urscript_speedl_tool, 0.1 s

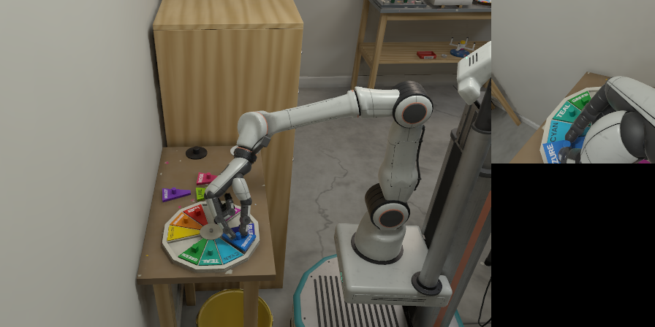R -22 829 849, 27 76 -60, -95 9 -31, 1, tips 22 50 176, 23 81 178, 9 63 93, -14 60 83, -31 58 75. Camera 881, 0 58 81, 100 0 0

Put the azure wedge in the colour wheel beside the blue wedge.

speedl(in_tool([-0.024, 0.005, 0.026, 0.00, 0.00, 0.00]), a=5)
rq_move(255)
set_thumb([0.000, 0.000, 0.000])
set_index([0.000, 0.000, 0.000])
set_middle([0.000, 0.000, 0.000])
set_ring([0.000, 0.000, 0.000])
set_little([0.000, 0.000, 0.000])
